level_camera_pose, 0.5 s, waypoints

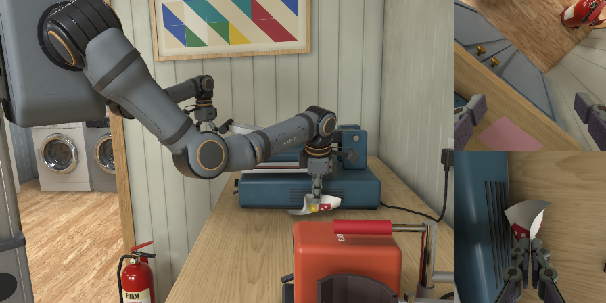R 225 343 970, 5 95 32, -14 32 -94, 1. L -93 271 1425, 0 100 0, -59 0 80, 106. Camera 400, -1 21 98, 100 5 0
R556586493505595532486532406001 L477568606500600500441500580106

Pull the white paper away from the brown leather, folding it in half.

R556585490506592539486539409000 L477568606500600500440500580106
